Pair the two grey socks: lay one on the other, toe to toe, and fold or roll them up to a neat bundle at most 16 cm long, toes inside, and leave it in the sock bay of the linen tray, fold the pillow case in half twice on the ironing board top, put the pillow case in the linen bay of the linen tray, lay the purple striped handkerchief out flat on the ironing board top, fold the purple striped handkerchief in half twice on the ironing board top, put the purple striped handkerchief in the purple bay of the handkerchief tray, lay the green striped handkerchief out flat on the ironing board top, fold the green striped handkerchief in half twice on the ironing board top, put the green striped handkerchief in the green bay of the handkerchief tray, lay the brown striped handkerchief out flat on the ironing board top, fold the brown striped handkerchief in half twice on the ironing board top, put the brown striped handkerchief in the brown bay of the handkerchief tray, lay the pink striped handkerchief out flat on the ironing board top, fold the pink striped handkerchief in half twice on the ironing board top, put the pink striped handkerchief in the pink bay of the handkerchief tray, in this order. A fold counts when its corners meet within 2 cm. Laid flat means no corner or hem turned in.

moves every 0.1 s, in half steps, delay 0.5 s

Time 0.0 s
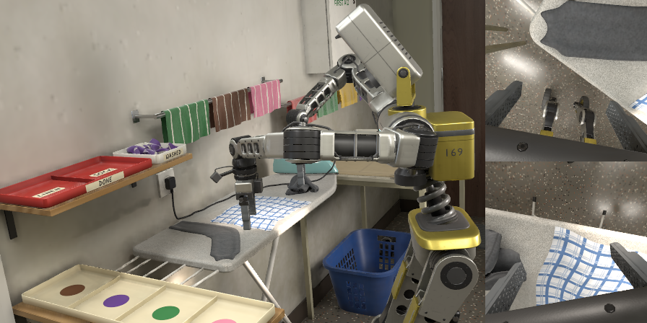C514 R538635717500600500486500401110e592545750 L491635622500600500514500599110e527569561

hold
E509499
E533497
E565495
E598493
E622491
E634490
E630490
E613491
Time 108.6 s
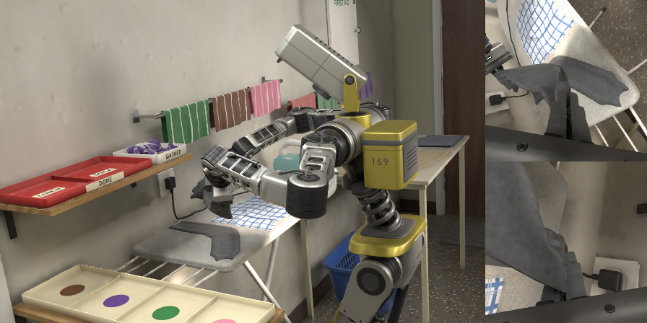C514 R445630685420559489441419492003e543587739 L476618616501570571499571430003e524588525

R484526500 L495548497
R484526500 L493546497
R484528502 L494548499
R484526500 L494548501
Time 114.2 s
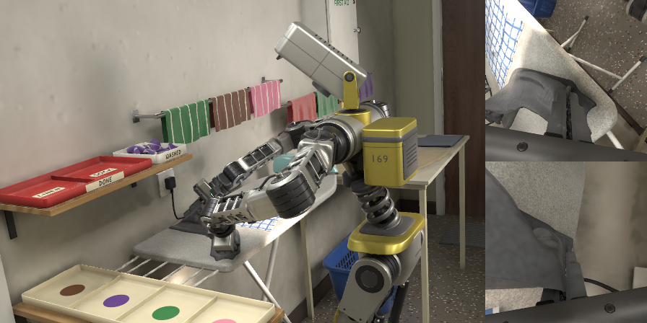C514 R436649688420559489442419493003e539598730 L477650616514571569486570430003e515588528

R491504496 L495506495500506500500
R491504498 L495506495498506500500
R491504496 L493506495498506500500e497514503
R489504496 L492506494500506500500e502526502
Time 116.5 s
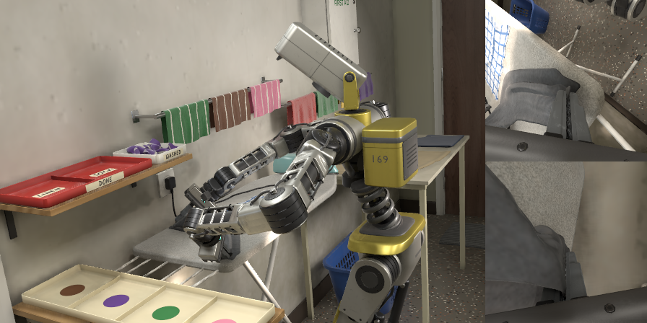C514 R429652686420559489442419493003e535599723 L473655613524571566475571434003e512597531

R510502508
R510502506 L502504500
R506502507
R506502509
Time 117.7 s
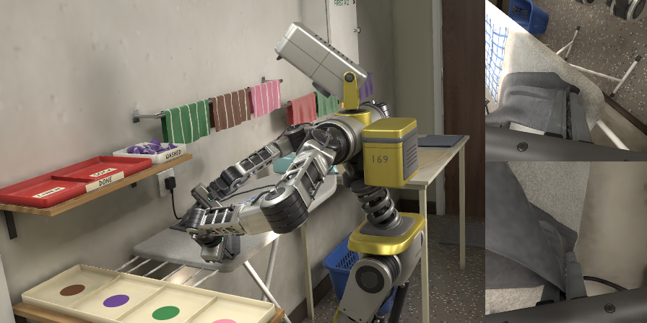C514 R433653691420559489442419493003e538600729 L474655613524571566475570434003e512597530

R510472500 L501466504500490500500
R510470498 L499464504500488500500
R510470498e503474512 L503468503500486500500
R513470495 L505470505500486500500
R517472494 L506468509500484498500
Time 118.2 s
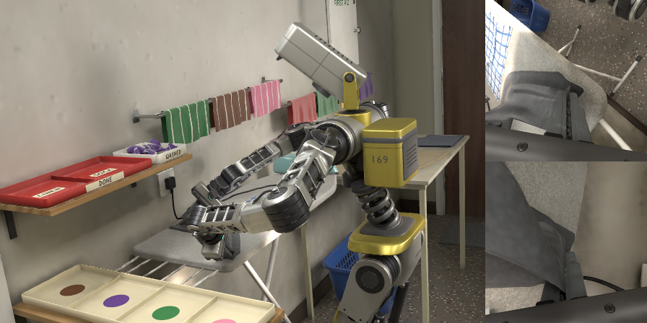C514 R434650690419558490442419492003e539599730 L474652614522571567478570433003e514596529

R520474498 L508470510500482498500
R523474501 L511474512500484500500
R525480503 L518480514500490500500
R526488504 L526484517
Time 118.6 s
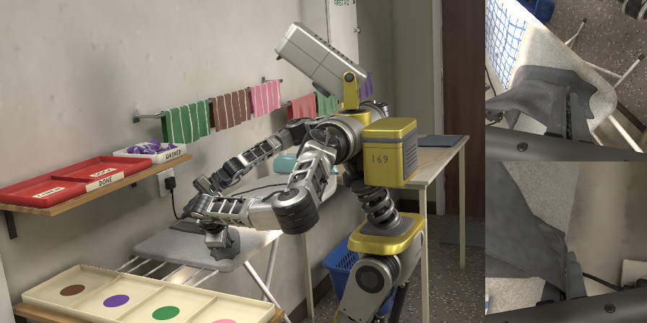C514 R437643690419558490442419492003e540594734 L475644615515571569485570431003e519597528

R524490507 L529488518
R523492509 L528494516
R516504509 L521506512
R509518504 L514516509
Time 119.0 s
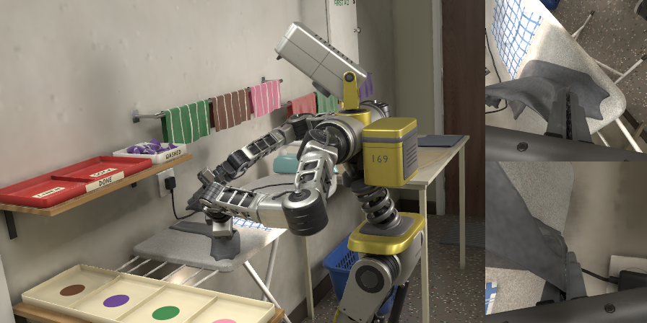C514 R442638690419558490442419492003e543591738 L477639617507571570493570429003e523598527

R504530501 L507526505e504506501
R500536500 L502532502
R498536498 L500534498e493490497
R497536497 L497536497e487478497
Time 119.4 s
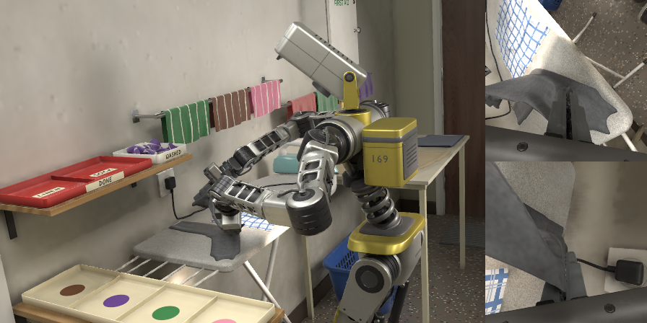C514 R447637691419558490442419492003e546591742 L483637621507571570493570429003e525598527

R491528496 L491532496e482476500
R483524498 L484528493e478474501
R478522495 L477528489e476478503
R476518493 L471524488e472480504
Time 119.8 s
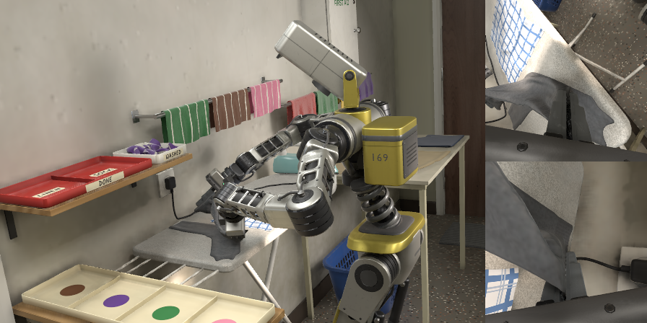C514 R447644691419558490442419492003e546596741 L484644621507571570493570429003e525597527

R474512492 L471520490
R474510494 L474516492
R478504495 L478508493
R487506495 L487506495
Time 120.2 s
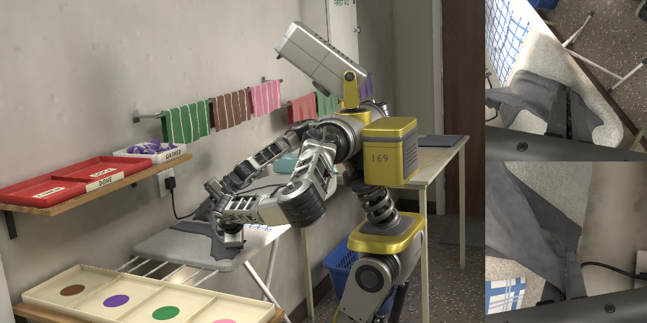C514 R444650691420558490442419492003e544599737 L481651620507571570493570429003e520592527

R493502497
R498500498 L498502498
hold
hold
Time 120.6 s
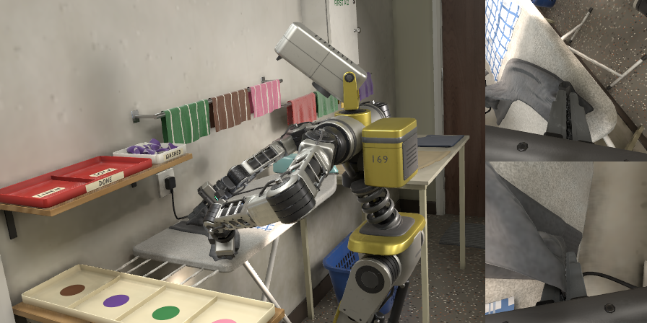C514 R438652689420558490442419492003e541600732 L475654618507571570493570429003e515590528

L500500500
hold
hold
R494494499500500500516 L501496504500500500514
R491488498500500500521 L501490506500500500518
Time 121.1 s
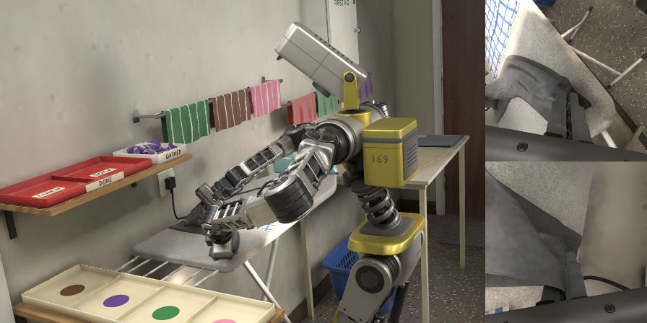C514 R437653689419558490442419492003e540600731 L474655617507571570493570429003e515590528

R506484499 L499480496
R525480503 L498472480
R534478507 L498470474
R536480506500498500503 L498472474500498498507
R534482505 L497476476496488493500
R534482505 L497478478493480485506
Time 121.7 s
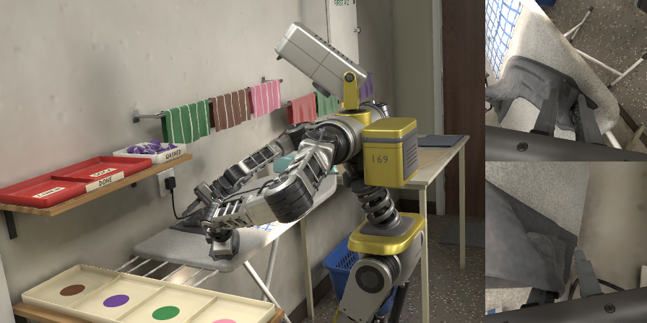C514 R437651688420558490442419492024e540599732 L474652617507571570493570429021e516590528

R531482503 L500480480492476481500
R526484504e512484518 L500482484490476482506
R521488501 L499484486490476484500
R518490500500500500505 L499488488490476482506
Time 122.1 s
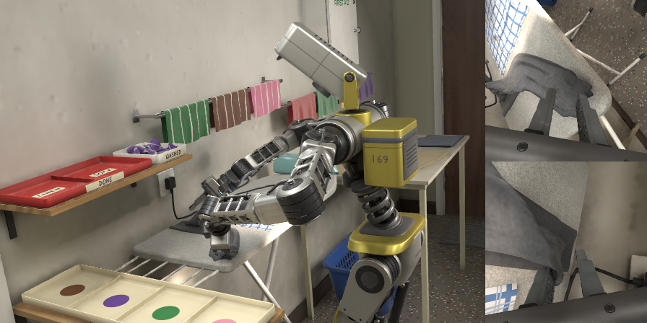C514 R445646690420558489442419491027e544597739 L474646612506572569498570428028e522591526

R515490501 L500490492492474481500
R515488503 L499492494492474483505
R519488504 L497494495492476483500
R522488505 L497496497492476481504
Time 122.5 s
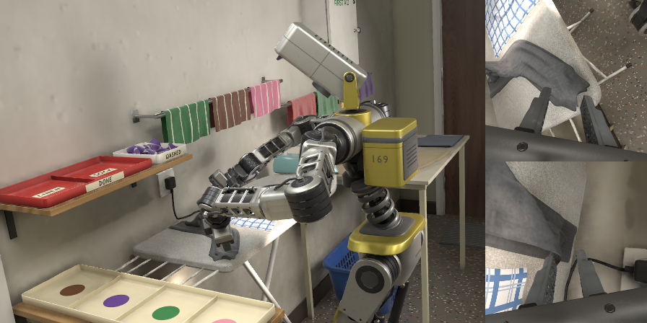C514 R451642690420558489442419491027e548595743 L473642608504576565521563425040e526590525

R521488503502500498500 L500500498492474481500e496500501
R524488505501500496500 L500502498494474483503
R526490506501500496500 L499502496496474484500
R526492508499500496505 L499502496496472484504
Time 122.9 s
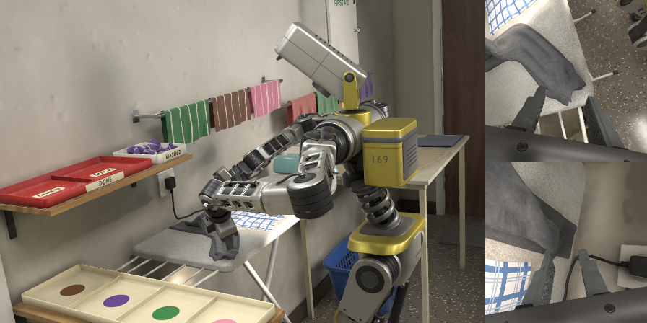C514 R455640691419558489442419492032e550593746 L473640606502580561543554428051e526588525

R526490508499500496500 L498500498496472484500
R528488506501500496503 L498502500496474484503
R528488506 L500502500496474484500
R527486510500500498500 L500500498496472482504
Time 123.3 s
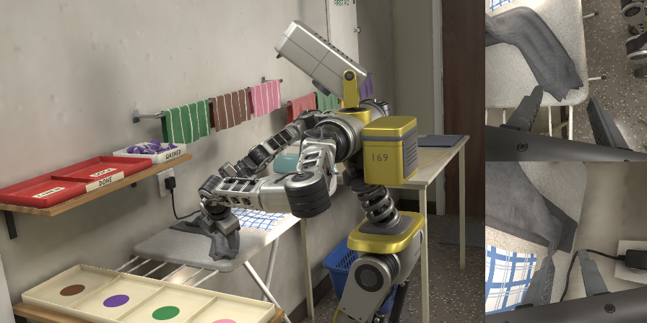C514 R460637692421560490441420491032e553590749 L473640605501582557564543436058e525588525

R528486508499500496500 L498500498494472483500
R528486508501500496500 L498504498495474485503
R531486509501500496500 L498504500496474484500
R533488511499500496503 L498504500496474484503e492502502
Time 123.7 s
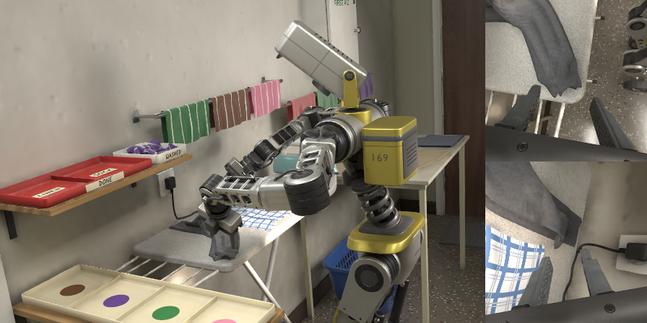C514 R466635694422562490439422491037e557588752 L473640605499584555581533451065e525586525

R533486511500500498500 L498504498496474482500
R533486511502500498500 L498504498496472482504
R532488513501500496500 L496506501496472484500
R532490513 L497506503496474484500
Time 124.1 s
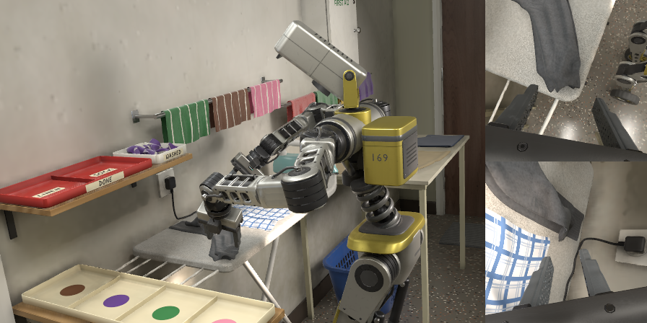C514 R473631696424564490436423491035e562585755 L472641605499586552593520468072e523585525

R525490511500500498500e521482510 L498504502495480489500
R516494507500500498505 L498504500496486493500e494502501
R507498503
R502500500502500498497 L500500500500498498504
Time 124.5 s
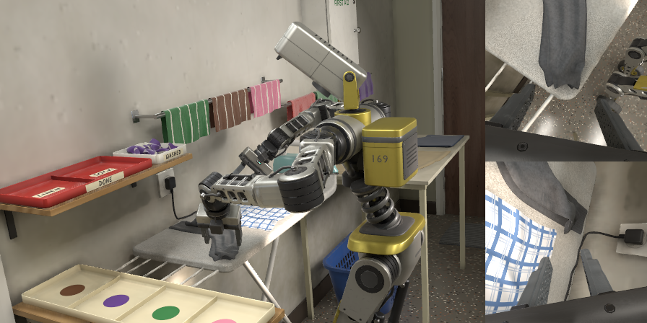C514 R480629699426566490435425491038e568583759 L472642605500587549599507488079e521585526

hold
R500502500500500500500 L500500500500500500497
hold
hold
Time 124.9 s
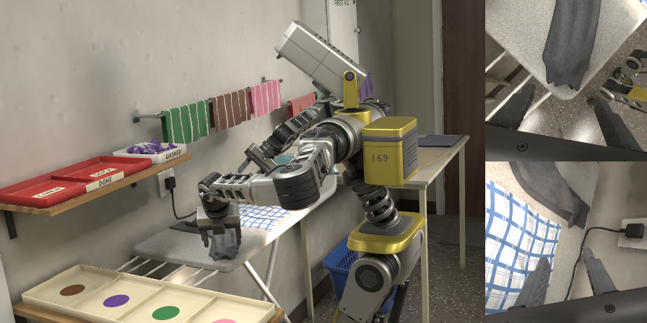C514 R484627700426567490434426491043e571581760 L471643605500588547600500500079e519585526

R500500500
hold
hold
R498500500494504499500
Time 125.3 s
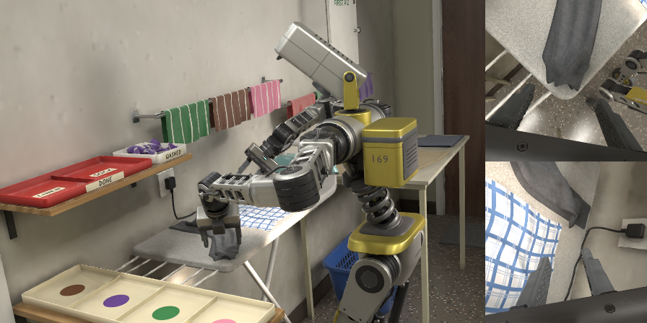C514 R484627700427567490434426490040e571581760 L471643605500588547600500500080e519584526

R498502500487510499503
R494504499481514496500
R489504498476518495494
R485506497474518496500
R481508496475518497497
R477512497475518497500
R474514496477518497500
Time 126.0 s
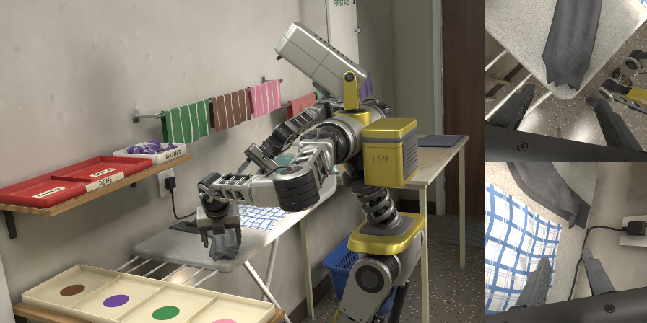C514 R484628700427567489433426499043e571582760 L471643605500588547600500500080e519584526

R472516496476520495500
R470518496474520496500
R466520495475518497500
R464522494477516497497
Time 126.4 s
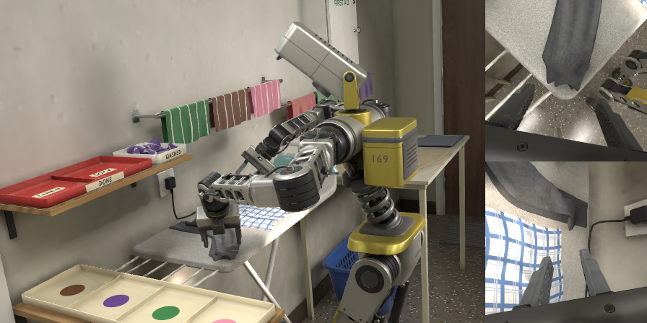C514 R480629700427567486432430522035e569587759 L471643605500588547600500500080e519584526

R466524493479516497500e480520484
R468524493479516497500
R468524495479516497500
R469524497479516499500
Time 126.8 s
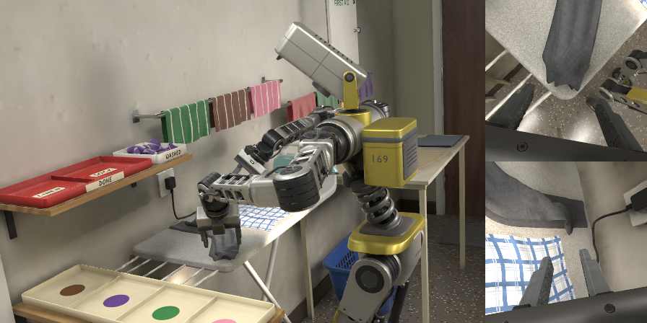C514 R474633699427567484435439545035e565593756 L471643605500588547600500500080e519584526

R469524497481516498500
R466524493481514498503
R466524493485510497500
R466524493489508498495
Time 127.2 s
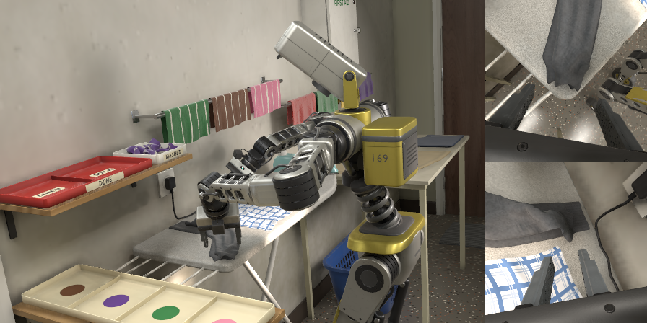C514 R466638697427566482440450562032e561598753 L471643605500588547600500500080e519584526

R468524493
R470524492
R470526492
R472526492
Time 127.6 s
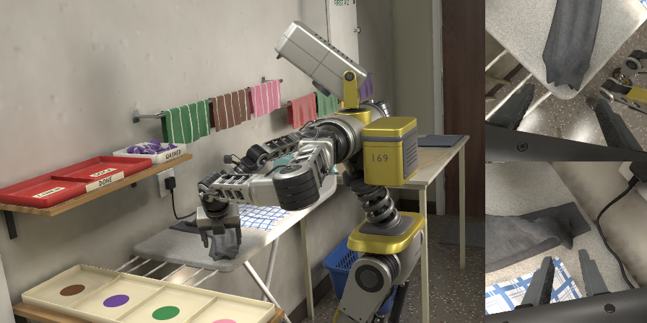C514 R459644696426565480447462575035e557604748 L471643605500588547600500500080e519584526

R478522493
R485514495
hold
R500502500
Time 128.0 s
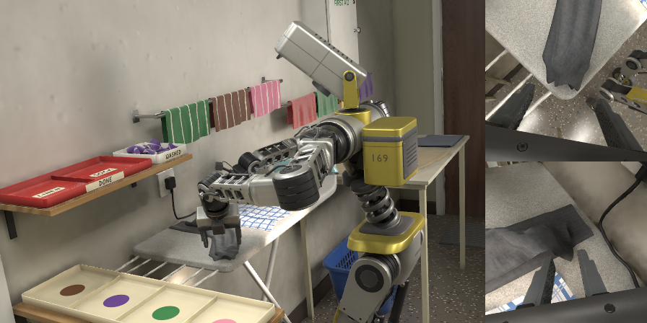C514 R451649695426564480448465578030e552607743 L471643605500588547600500500080e519584526

hold
R500500500
R500500500500500500470
hold
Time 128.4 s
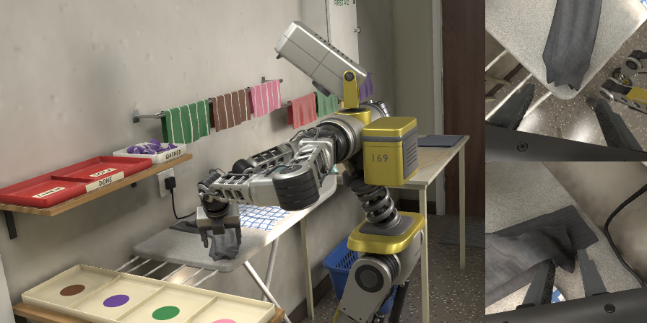C514 R447653693426564480448465578030e550608739 L471643605500588547600500500080e519584526

hold
hold
hold
hold
R498496500505496503500
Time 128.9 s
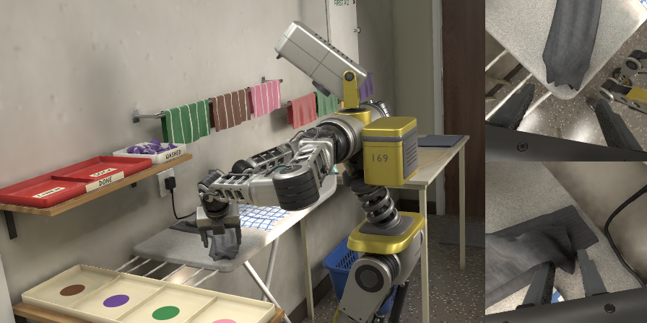C514 R447654693426564480448465578003e550608739 L471643605500588547600500500080e519584526

R496492501513490505500
R492490500520486506500
R487490499522482507500
R484492502525480509500
R484494504525480509500
R484494502525480509500
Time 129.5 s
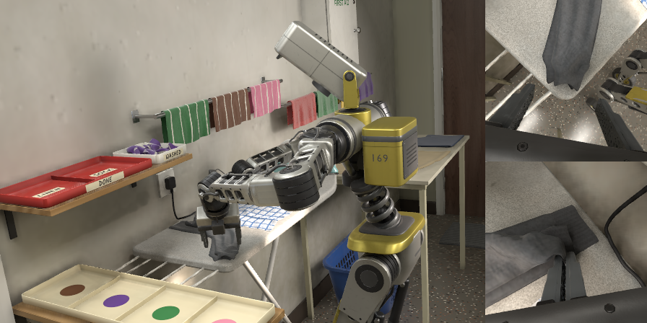C514 R447653693425564481447462576002e549607740 L471643605500588547600500500080e519584526

R482498504525480509500e484478493
R479500505525480511500
R477500505525482509500
R476504503525482509500
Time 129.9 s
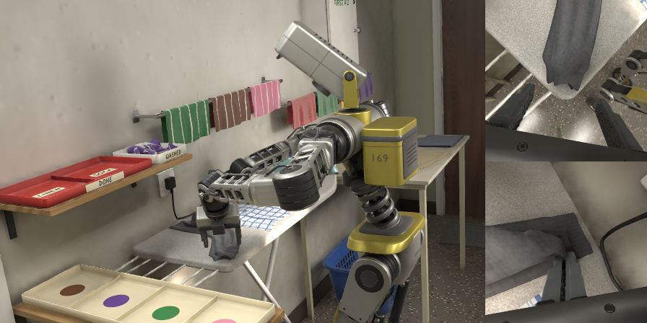C514 R444651694424563481441446560002e547603739 L471643605500588547600500500080e519584526

R474506504526482508500
R474508504524482507500
R477506505522484507500
R482504504516488507500
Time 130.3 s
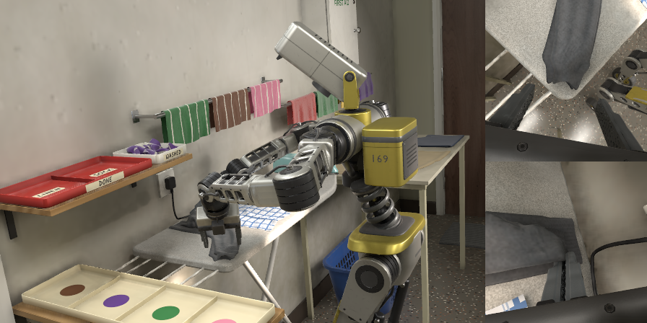C514 R439651694423561481437432539002e543599736 L471643605500588547600500500080e519584526

R488502503511492504500
hold
R498500500
hold
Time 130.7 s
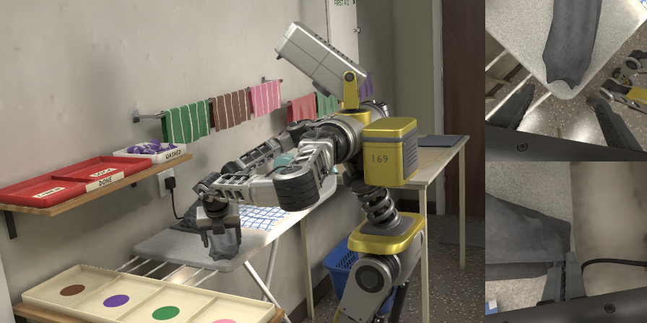C514 R434652695422559482438423517002e539596732 L471643605500588547600500500080e519584526

hold
hold
R510504498500500500515 L501502504500500500505
R518504500 L502504508498498500500
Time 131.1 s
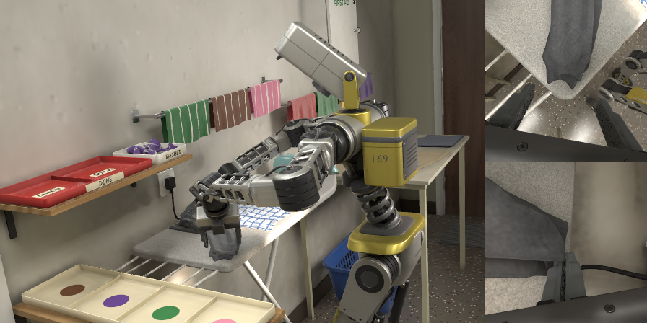C514 R432652696421559482439421508002e538596730 L471643605500588547600500500080e519584526

R521494510 L499504513496496499500
R520484518 L497506513496496499500
R526480525 L496506511496496501500
R535482527500500500505 L498506511496496501503
R541482526502500500500e530480540 L498506511
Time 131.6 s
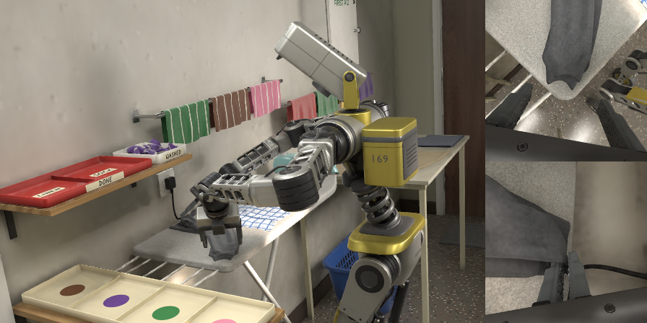C514 R433653696421559482439421508017e539597732 L471643606500589546600500500085e518584527

R542480521504498499503 L500508510
R543480519505498497500 L498508511
R543478519505498497500 L498508511
R543480517507498496500 L500510510
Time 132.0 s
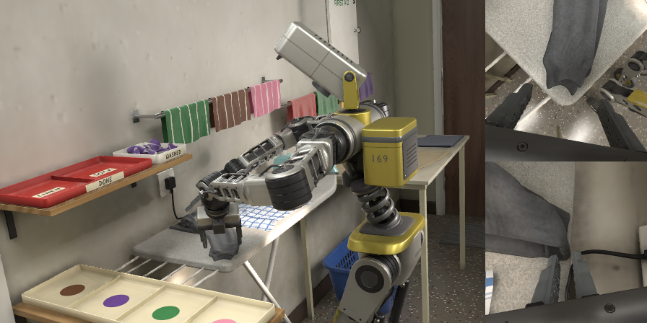C514 R440649701421559483439421508022e545595740 L471644609498590543600500504088e515584528

R541480511507498496505 L500510510
R541480507505498497500 L500510510
R543480507505498497500 L500510510
R544478504506498499500 L500510510
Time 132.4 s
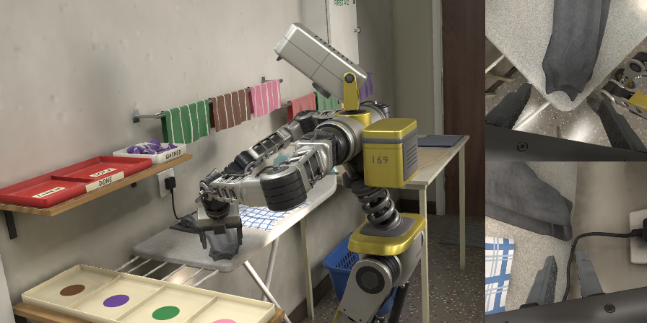C514 R449644705422560484438422505025e552589748 L470646611498590543600500504088e512584529

R546478502506498499504 L498512511
R543476501505498497500 L498514509
R543476499505498497503 L500514508
R544476496505498497500 L500512510
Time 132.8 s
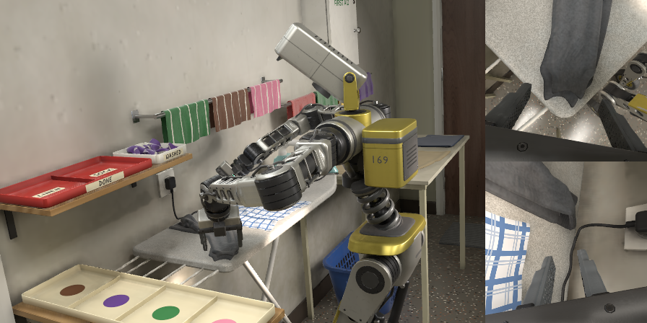C514 R459640707424563486436423500030e559585753 L471649613498590543600500504088e509584530

R544474494503500497500 L500512510
R541476493504500499500 L500514508
R537480492506498499503e518478506 L499512506
R531484491 L499508504
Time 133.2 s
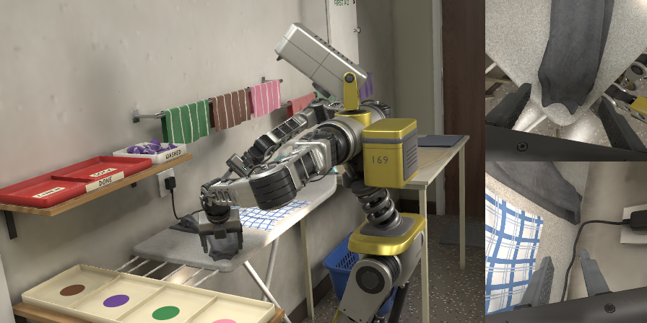C514 R469634708425565488435424495037e565581757 L470651616498590543600500504088e506584531

R523488493502500498500 L499506504
R512494497502500498500
hold
hold
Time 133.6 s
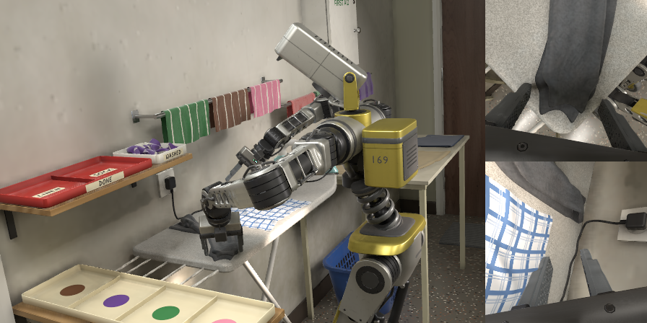C514 R478629706426566490435425492040e571577760 L470654618498590543600500504088e504584533

L499500504498498498503
L500500508498498498508
R500500500 L498502511
L500504510
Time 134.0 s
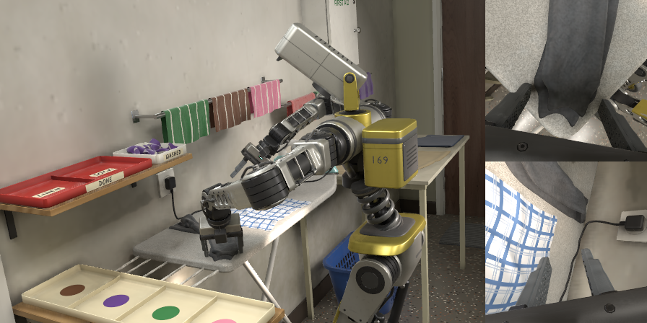C514 R481628705426567490434426491040e572575760 L470655618498590543600500504088e503584533

L500502508
L501500506
L501500504
L500500502500500500505
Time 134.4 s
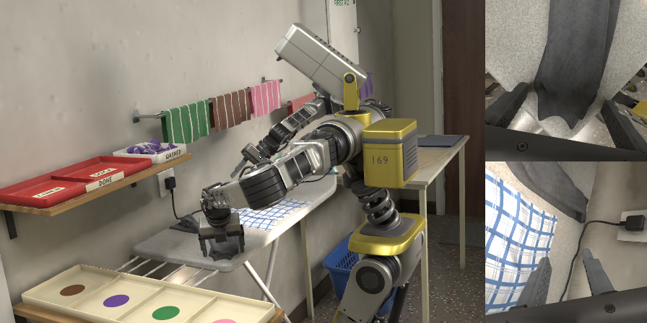C514 R481628705426567490434426491040e572575760 L470655620498591542600500505096e501584534

hold
hold
L500500500500500500497
hold
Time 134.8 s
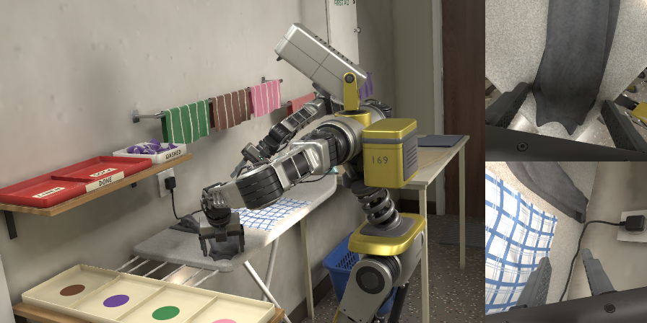C514 R481628705426567490434426491040e572575760 L470656621498591542600500505096e500584535

hold
hold
L500502502
L500504502
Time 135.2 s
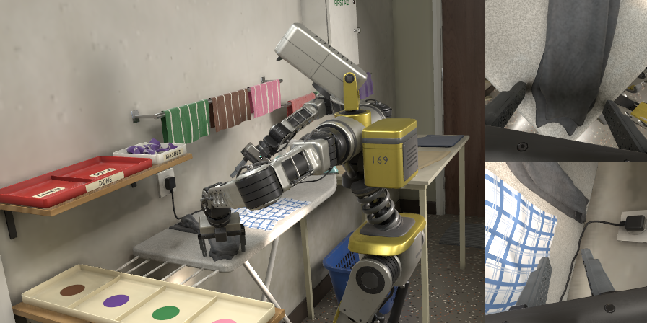C514 R481628705426567490434426491040e572575760 L470656621498591542600500505098e500584535

L500506502
L500504500500500500487
hold
L500500500
hold
L500502502500500500486
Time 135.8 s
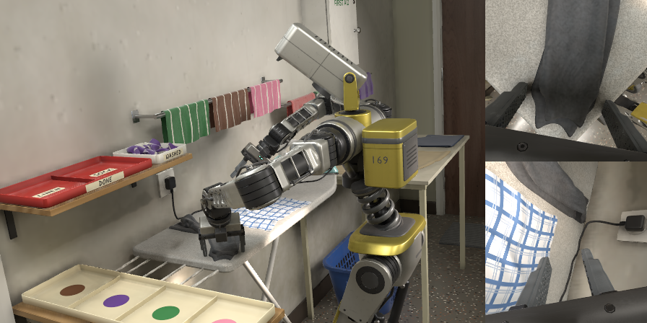C514 R481628705426567490434426491040e572575760 L470656621498591542600500505098e499584536

hold
L500502500
hold
L500504500500500500490
